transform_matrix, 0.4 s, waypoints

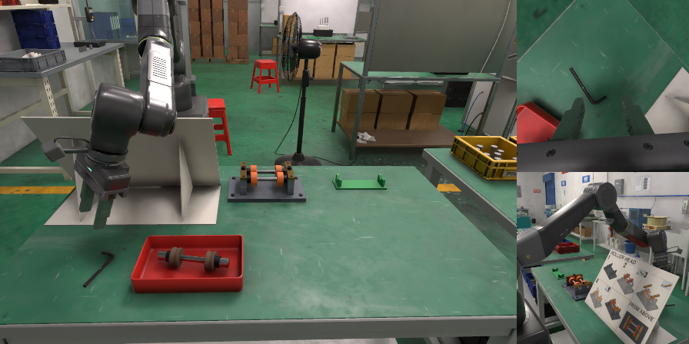R 759 -96 127, 0 -35 -94, -75 -62 24, 47. Base. Camera 1335 141 504, -88 13 -46, 14 99 2
matrix: 0.665 -0.747 -0.002 0.759 -0.699 -0.621 -0.354 -0.096 0.263 0.237 -0.935 0.127; gripper: 0.047
base: 0.000 0.000 0.000

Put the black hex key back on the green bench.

matrix: 0.211 -0.977 0.022 0.760 -0.674 -0.162 -0.720 -0.103 0.708 0.137 -0.693 0.182; gripper: 0.110
